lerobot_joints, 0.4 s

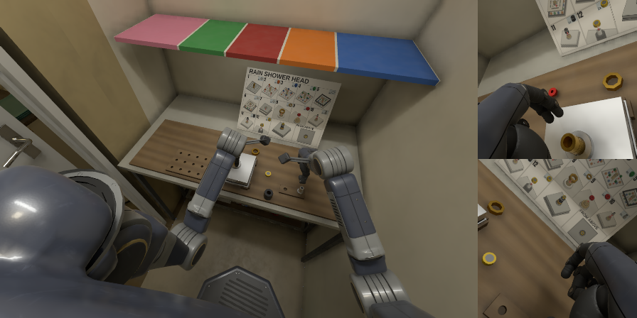R joints 9 32 -43 95 8 -84 23, 521 -29 143, 0 -1 -100, 97 25 0, 32, tips 16 14 108, 16 79 109, 6 44 74, -10 40 66, -21 39 60. L joints -5 17 0 101 -20 -86 32, 515 217 115, 2 -2 -100, -86 -50 0, 61, tips 15 -9 125, 24 -84 126, 6 -85 125, -10 -40 66, -21 -39 59. Torso joints 656. Camera 102 29 689, 56 24 -79, 39 -92 0
{"right_j1.pos": 9.1, "right_j2.pos": 32.3, "right_j3.pos": -43.2, "right_j4.pos": 95.3, "right_j5.pos": 8.4, "right_j6.pos": -84.1, "right_j7.pos": 23.2, "right_grip.pos": 34, "right_thumb_x.pos": 15.5, "right_thumb_y.pos": 14.2, "right_thumb_z.pos": 108.2, "right_index_x.pos": 15.8, "right_index_y.pos": 79.4, "right_index_z.pos": 109.3, "right_middle_x.pos": 6.4, "right_middle_y.pos": 43.7, "right_middle_z.pos": 74.4, "right_ring_x.pos": -9.7, "right_ring_y.pos": 40.2, "right_ring_z.pos": 65.8, "right_little_x.pos": -21.1, "right_little_y.pos": 39.1, "right_little_z.pos": 59.5, "left_j1.pos": -5.5, "left_j2.pos": 17.2, "left_j3.pos": -0.4, "left_j4.pos": 100.9, "left_j5.pos": -19.8, "left_j6.pos": -86.1, "left_j7.pos": 32.3, "left_grip.pos": 63, "left_thumb_x.pos": 14.9, "left_thumb_y.pos": -8.7, "left_thumb_z.pos": 124.6, "left_index_x.pos": 23.6, "left_index_y.pos": -84.0, "left_index_z.pos": 125.5, "left_middle_x.pos": 6.4, "left_middle_y.pos": -84.6, "left_middle_z.pos": 125.1, "left_ring_x.pos": -10.1, "left_ring_y.pos": -40.0, "left_ring_z.pos": 65.8, "left_little_x.pos": -21.3, "left_little_y.pos": -38.8, "left_little_z.pos": 59.2, "t1.pos": 655.7}

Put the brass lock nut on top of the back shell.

{"right_j1.pos": 9.1, "right_j2.pos": 32.3, "right_j3.pos": -43.2, "right_j4.pos": 95.3, "right_j5.pos": 8.4, "right_j6.pos": -84.1, "right_j7.pos": 23.2, "right_grip.pos": 33, "right_thumb_x.pos": 15.4, "right_thumb_y.pos": 14.0, "right_thumb_z.pos": 108.2, "right_index_x.pos": 15.8, "right_index_y.pos": 79.6, "right_index_z.pos": 109.3, "right_middle_x.pos": 6.3, "right_middle_y.pos": 43.4, "right_middle_z.pos": 73.7, "right_ring_x.pos": -9.7, "right_ring_y.pos": 40.2, "right_ring_z.pos": 65.4, "right_little_x.pos": -21.0, "right_little_y.pos": 39.2, "right_little_z.pos": 59.7, "left_j1.pos": -5.5, "left_j2.pos": 18.4, "left_j3.pos": -0.4, "left_j4.pos": 102.0, "left_j5.pos": -19.7, "left_j6.pos": -88.4, "left_j7.pos": 31.5, "left_grip.pos": 63, "left_thumb_x.pos": 15.0, "left_thumb_y.pos": -8.8, "left_thumb_z.pos": 124.6, "left_index_x.pos": 23.6, "left_index_y.pos": -84.2, "left_index_z.pos": 125.5, "left_middle_x.pos": 6.4, "left_middle_y.pos": -85.2, "left_middle_z.pos": 125.6, "left_ring_x.pos": -10.2, "left_ring_y.pos": -39.9, "left_ring_z.pos": 65.8, "left_little_x.pos": -21.0, "left_little_y.pos": -38.7, "left_little_z.pos": 58.9, "t1.pos": 655.7}
